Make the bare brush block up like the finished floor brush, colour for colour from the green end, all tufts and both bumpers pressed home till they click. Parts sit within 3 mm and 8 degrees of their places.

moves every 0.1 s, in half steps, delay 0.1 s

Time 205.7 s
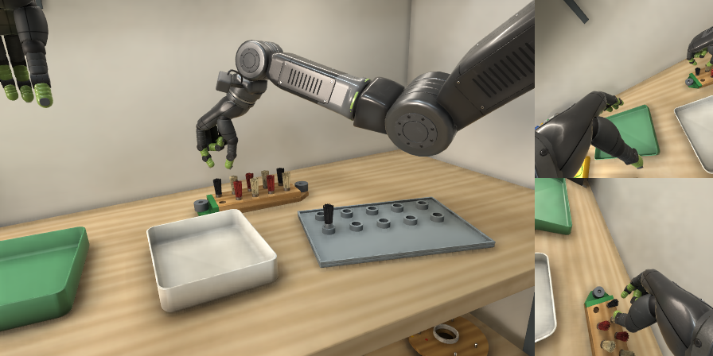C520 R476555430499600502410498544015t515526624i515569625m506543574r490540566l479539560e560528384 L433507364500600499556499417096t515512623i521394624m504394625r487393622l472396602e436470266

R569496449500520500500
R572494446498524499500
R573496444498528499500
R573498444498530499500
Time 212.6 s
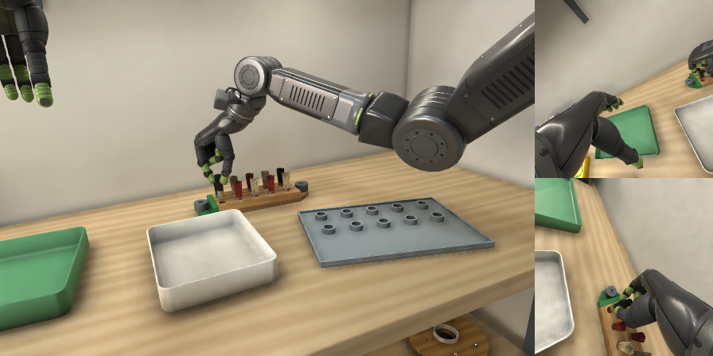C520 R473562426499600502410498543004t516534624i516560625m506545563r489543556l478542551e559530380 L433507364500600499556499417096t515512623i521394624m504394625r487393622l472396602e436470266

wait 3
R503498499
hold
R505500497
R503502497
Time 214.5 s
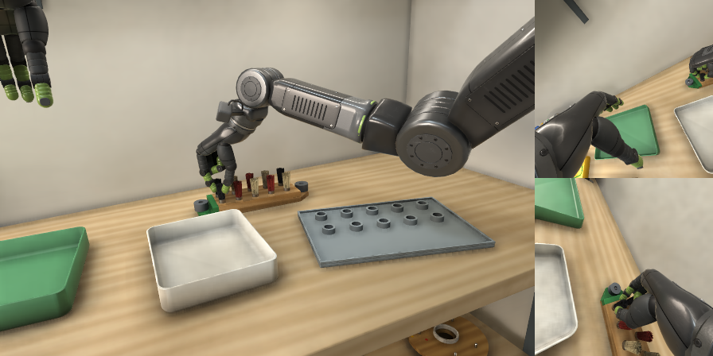C520 R473567425499600502410498543004t516534624i516560625m506545563r489543556l478542551e560532379 L433507364500600499556499417096t515512623i521394624m504394625r487393622l472396602e436470266

Rt500508498i501491498
Rt501511497i502489497
Rt501513496i502488496
Rt501516495i502485495
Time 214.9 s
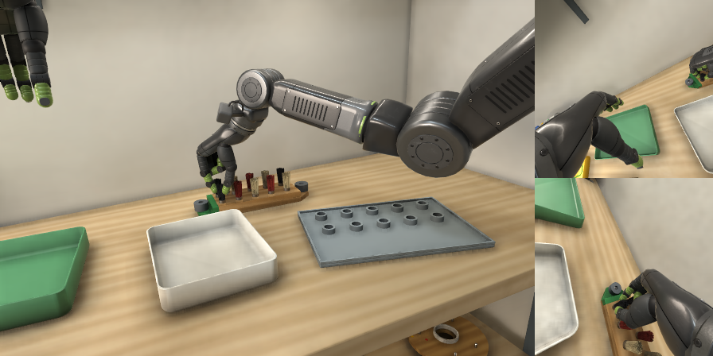C520 R473568425499600502410498543003t516534624i516559625m506544563r489543556l478542551e560532379 L433507364500600499556499417096t515512623i521394624m504394625r487393622l472396602e436470266

R502498501t501518494i502484494
R502496501t501519493i503483493
R500494500
R500492500t501516495i502486495m500501500
Rt500510497i501492497
Rt500508498i501494498
Rt501510497i502491497
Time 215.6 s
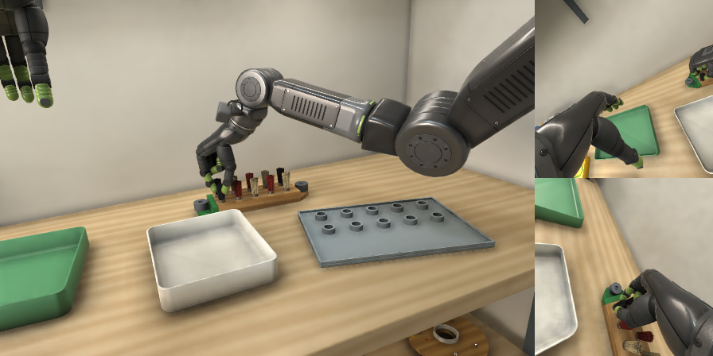C520 R473567425499600502410498543004t516534624i516560625m506545562r489543556l478542551e560532379 L433507364500600499556499417096t515512623i521394624m504394625r487393622l472396602e436470266

Rt501512496i502488496
Rt501514495i502486495
Rt501516494i502485494
Rt502517494i503483494
Rt502518493i503482493
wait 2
R503498499
R503500499t501509497i502491497
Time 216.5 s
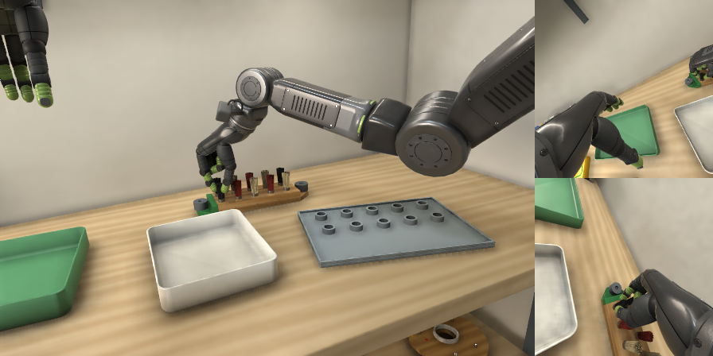C520 R473567425499600502410498543003t516535624i516559625m506545563r489543556l478542551e560532379 L433507364500600499556499417096t515512623i521394624m504394625r487393622l472396602e436470266

Rt500500501i500499500
Rt500499500i500501500
Rt500499500i500502500
Rt500499499
Rt500498500i500502500
Rt500494500i499505500m500498503r500498503l500499503
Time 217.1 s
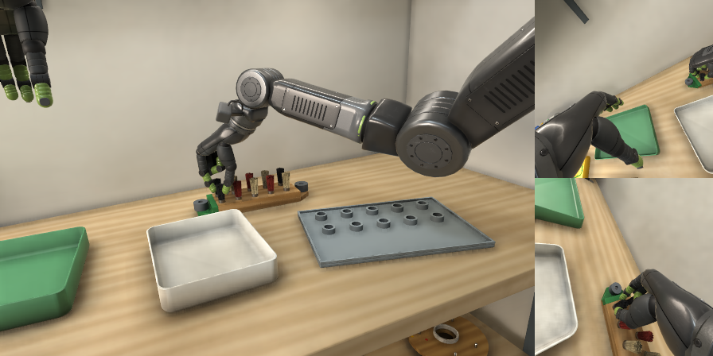C520 R473567425499600502410498543007t516532624i516562625m506545563r489543556l478542551e560532379 L433507364500600499556499417096t515512623i521394624m504394625r487393622l472396602e436470266

Ri499505500m500499504r501497504
Rm500499507r500498507l501498506
Rm500500504r500499505l501499503
Rr500500504l500500503
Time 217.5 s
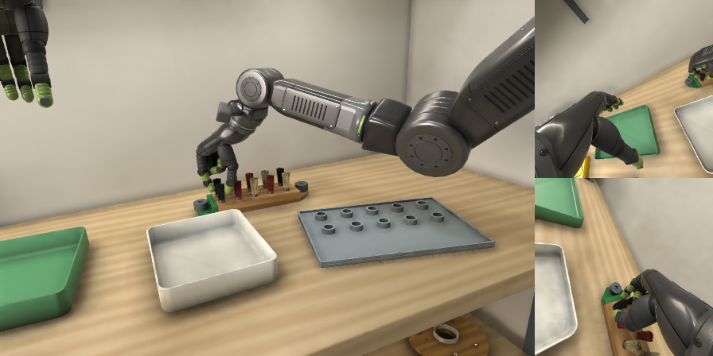C520 R473567425499600502410498543014t516527624i515567625m506544568r490540562l478540556e560532379 L433507364500600499556499417096t515512623i521394624m504394625r487393622l472396602e436470266

Rt499499500m500500502l500500502
Rr500500502
Rm500500502r500500502
Rm500500502l500500501
Rm500500502
R501492498m500500502
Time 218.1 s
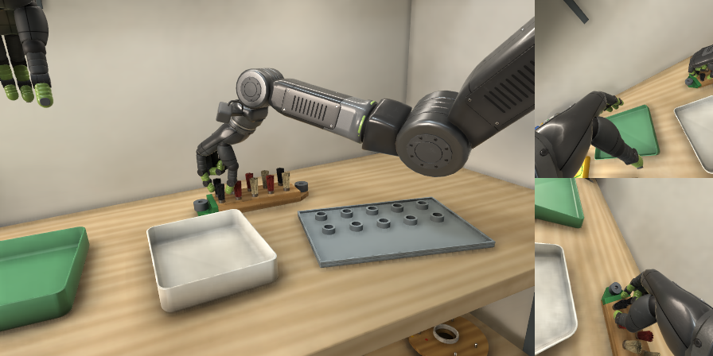C520 R473567425499600502410498543015t515526624i515568625m506543572r490540566l478540559e560532379 L433507364500600499556499417096t515512623i521394624m504394625r487393622l472396602e436470266

R501486498m500500502l501499501
R503476499
R504466499
R504454499
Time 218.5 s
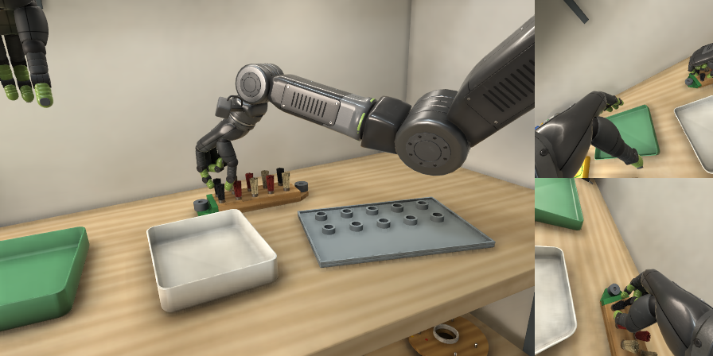C520 R473564425499600502410498543015t515526624i515568625m506543574r490540566l479539560e560531380 L433507364500600499556499417096t515512623i521394624m504394625r487393622l472396602e436470266

R505444497
R510436495
R520432490t500496500i500503500
R537436483500506500500t500494500i500506500
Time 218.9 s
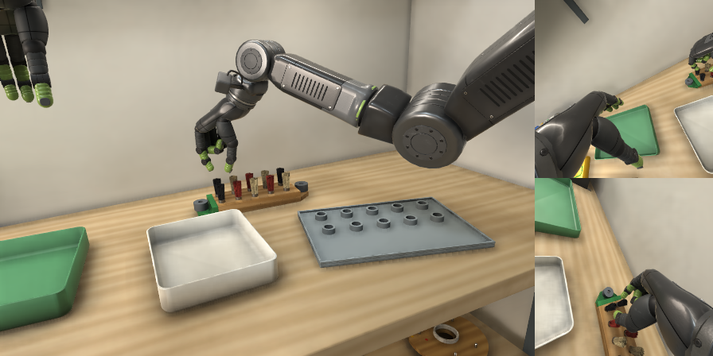C520 R475552424498600502410498543016t515525624i515568625m506543574r490540566l479539560e560529382 L433507364500600499556499417096t515512623i521394624m504394625r487393622l472396602e436470266

R554448476500512500500t500497500i500503500
R567462467500518500500t500494500i500506500
R574472465498520499500t500497500i500503500
R579478465498520499500t501492500i500508500
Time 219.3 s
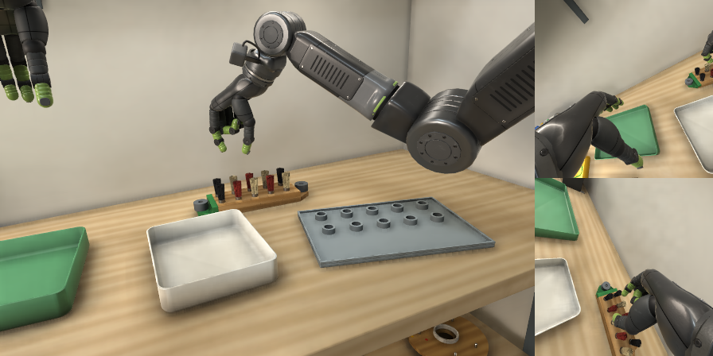C520 R486544419498600503414497552026t515519624i515575625m506543574r490540566l479539560e568534382 L433507364500600499556499417096t515512623i521394624m504394625r487393622l472396602e436470266

R578482467498518499500t501498500i500502500
R576484468501518498500t500494500i500506500
R571486469499518497500t500498500i500502500
R562488470498516499500t500493500i500507500
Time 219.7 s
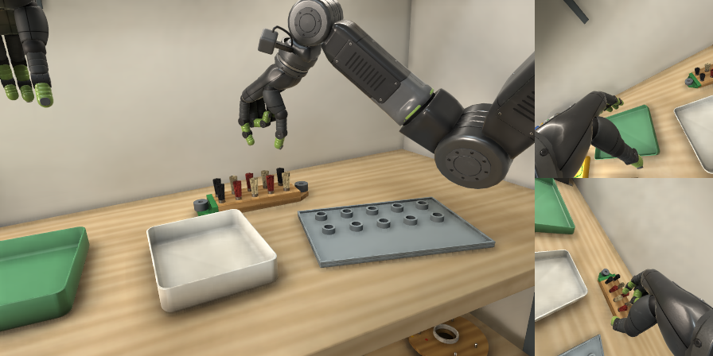C520 R501541413499600503422497562034t515513624i515581625m506543574r490540566l479539560e577539379 L433507364500600499556499417096t515512623i521394624m504394625r487393622l472396602e436470266

R555488472498514499500t500498500i500502500
R547488479t500493500i500506500
R537490485501506498500t500490500i500510500
R527494488t500485500i500515500
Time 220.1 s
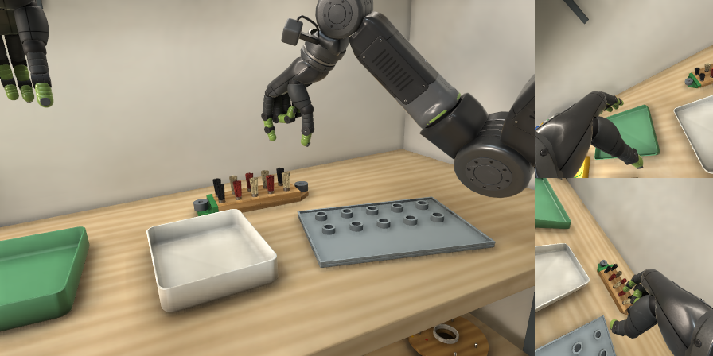C520 R510539409499600503426497567045t515506624i515588626m506543574r490540566l479539560e582541378 L433507364500600499556499417096t515512623i521394624m504394625r487393622l472396602e436470266

R516496490
R508496494
hold
hold
